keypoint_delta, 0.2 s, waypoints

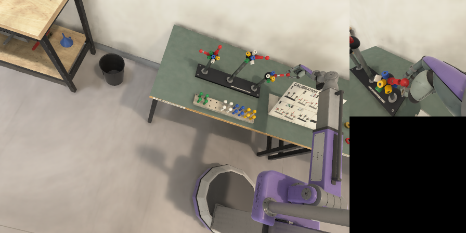R 985 954 713, -58 82 -2, -3 0 100, 16, tips 14 28 121, 24 61 122, 5 58 122, -8 28 64, -17 31 56. Base. Camera 1960, 19 92 34, 98 -20 0

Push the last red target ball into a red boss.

R496504501500500515501500485t501519493i499490497m500487494r500500500l500500501
